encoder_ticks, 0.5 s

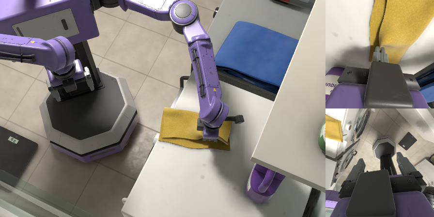R joints 143 7 67 83 110 106 -151, 423 33 296, 0 0 -100, 0 -100 0, 94. L joints 97 48 74 60 -50 -101 -74, 615 412 44, -1 1 -100, -90 44 1, 3. Torso joints 705. Camera 1083 123 1448, -40 11 -91, 33 94 -3
3679,2133,2805,2994,3304,3252,332,94,3149,2595,2895,2727,1481,902,1202,3,705

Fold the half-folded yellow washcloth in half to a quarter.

3679,2133,2805,2993,3304,3252,331,94,3168,2613,2919,2749,1492,851,1232,3,705
